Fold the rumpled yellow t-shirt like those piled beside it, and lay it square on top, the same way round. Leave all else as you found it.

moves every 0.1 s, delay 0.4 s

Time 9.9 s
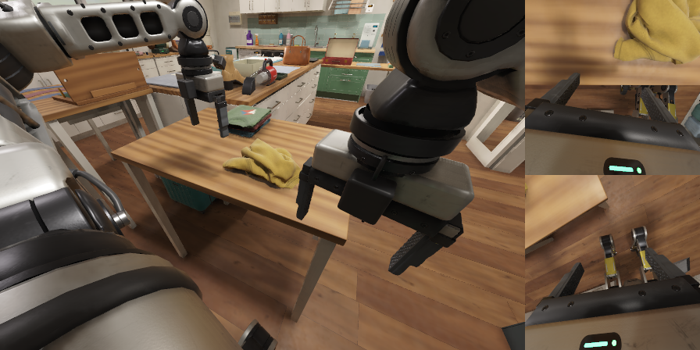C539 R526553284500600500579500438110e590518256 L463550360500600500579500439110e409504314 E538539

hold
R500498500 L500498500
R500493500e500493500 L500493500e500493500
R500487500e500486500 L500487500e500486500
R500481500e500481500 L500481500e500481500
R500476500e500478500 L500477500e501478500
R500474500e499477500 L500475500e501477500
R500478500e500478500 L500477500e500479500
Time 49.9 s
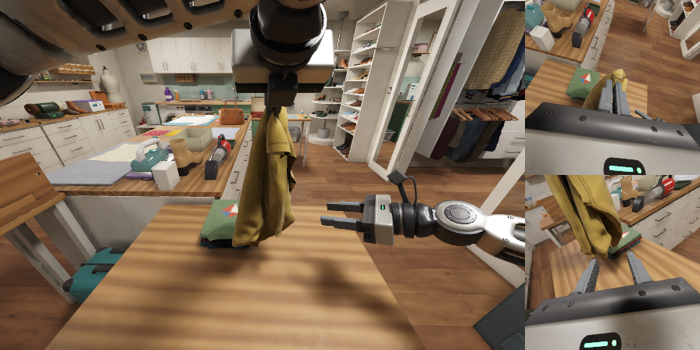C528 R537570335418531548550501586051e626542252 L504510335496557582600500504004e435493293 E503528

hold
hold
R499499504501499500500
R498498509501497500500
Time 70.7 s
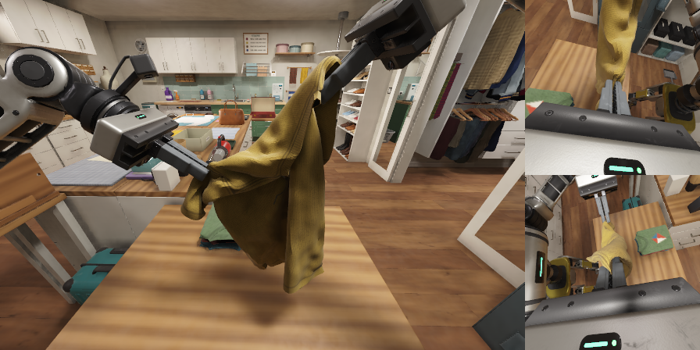C528 R517505317431572500501500600003e601508281 L477535314581558499499500400004e384541276 E503528

R486498500500500502500 L517523496499500493500
R490499500 L514517497500500494500
R494499500 L510511497500500496500
R497499500 L505506498
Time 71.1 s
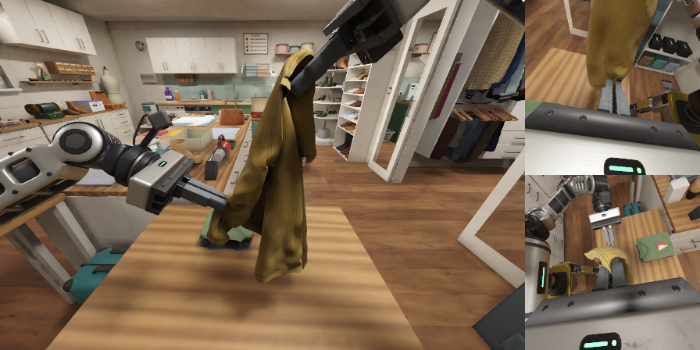C528 R508502317429571500501500600003e595506284 L484549313589546500499500400004e382550272 E503528

Le499498501
Re500498497
hold
hold
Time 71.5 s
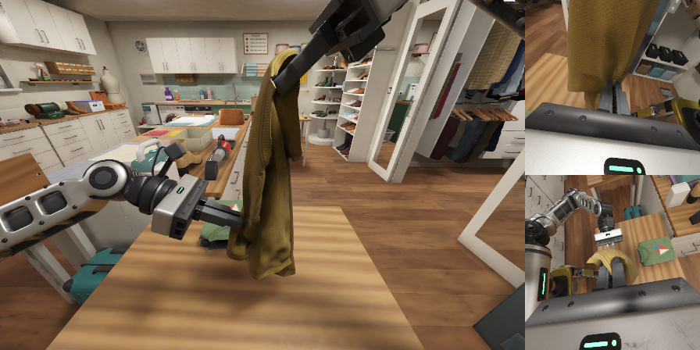C528 R504502317428569500501500600003e593505285 L490556312593538499499500400004e384556271 E503528

hold
L500500500500500500519
hold
L500500500
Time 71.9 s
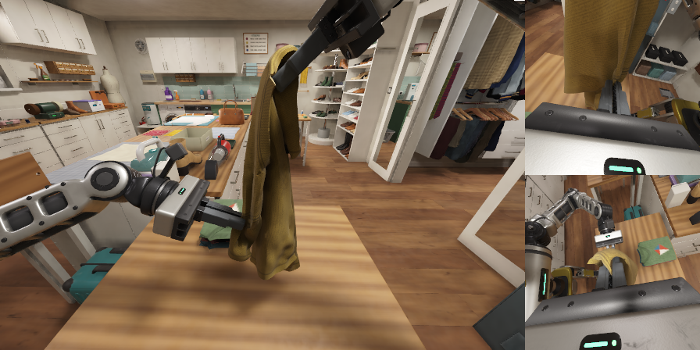C528 R503501317428569500501500600003e593504284 L491557312593537499499499400004e383555271 E503528

hold
L500500500501500500522
hold
L500500500500500500500
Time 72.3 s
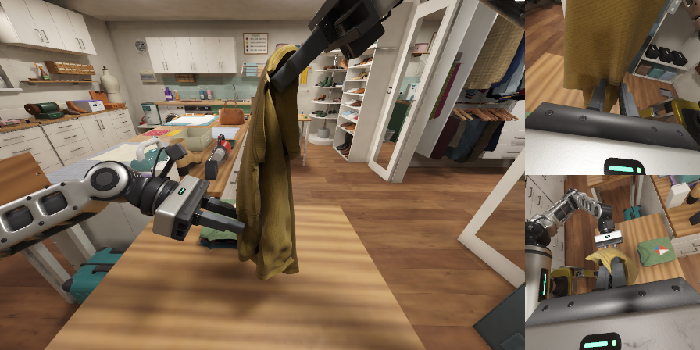C528 R503501317428569500501500600003e593504284 L491557312593537499500499400023e383555271 E503528

hold
hold
hold
L495501500
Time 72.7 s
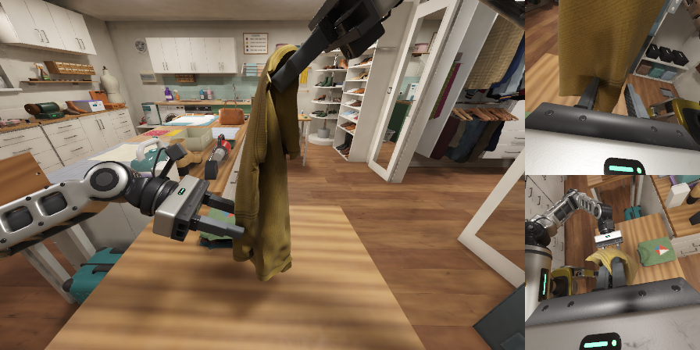C528 R503501317428569500501500600003e593504284 L491557312593537500499500400045e383555271 E503528

L490502500500500499500
L485503499
L480504498500500499500
L476504498500501498500
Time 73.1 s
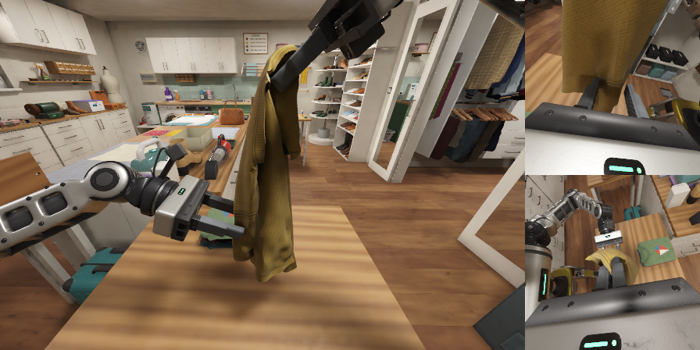C528 R503501317428569500501500600003e593504284 L491557312593537499499500400045e383555271 E503528

L472504498500501498500
L471505497500500498500
L471505497500500498500
L474504497500500498500
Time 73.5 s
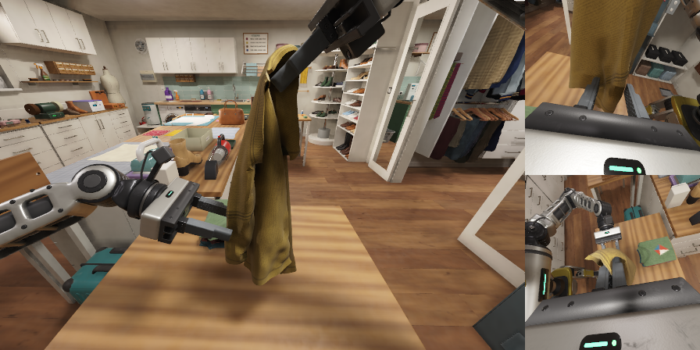C528 R503501317428569500501500600003e593504284 L485558311593536500500500400045e380554265 E503528

L477503498500500498500
L483503499
L488502499499500499500
L494501500
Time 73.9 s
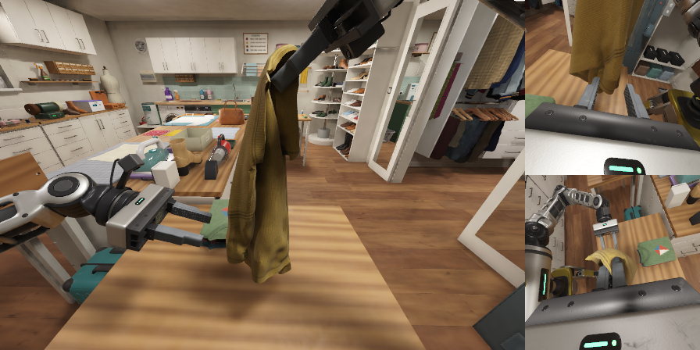C528 R503501317428569500501500600003e593504284 L472560310594533499499500400045e375551255 E503528

hold
hold
hold
hold
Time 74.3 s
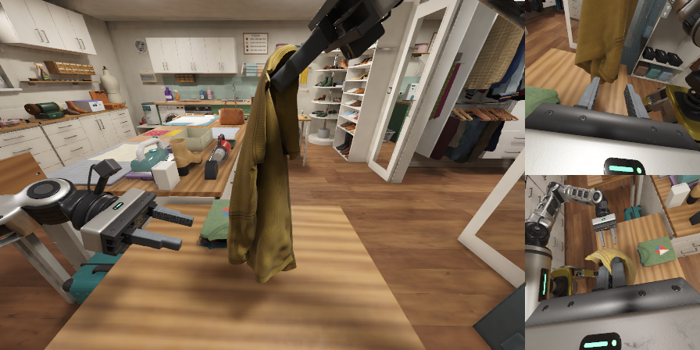C528 R503501317428569500501500600003e593504284 L464561309595531499499500400045e373547249 E503528

hold
hold
hold
hold
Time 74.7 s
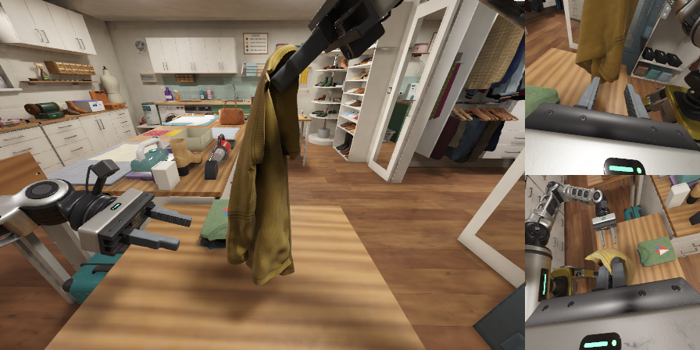C528 R503501317428569500501500600003e593504284 L464561309595531499499500400045e373547249 E503528

hold
hold
hold
hold
